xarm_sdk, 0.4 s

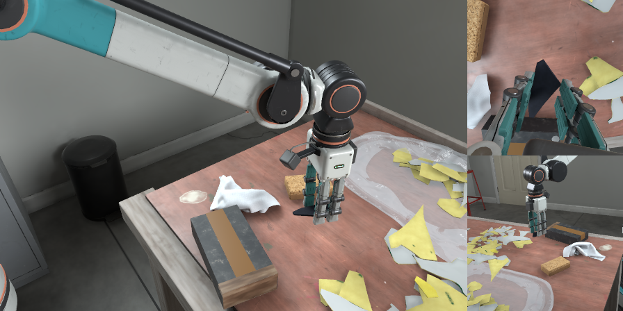R 819 209 115, 1 0 -100, 37 -93 0, 39. Camera 745 -342 629, -14 80 -59, 99 16 -2
arm.set_servo_cartesian([819.4, 208.7, 115.2, 179.8, -0.5, 21.5])
arm.set_gripper_position(276)

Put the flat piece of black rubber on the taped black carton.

arm.set_servo_cartesian([743.5, 146.4, 115.6, 180.0, -0.1, 21.5])
arm.set_gripper_position(201)
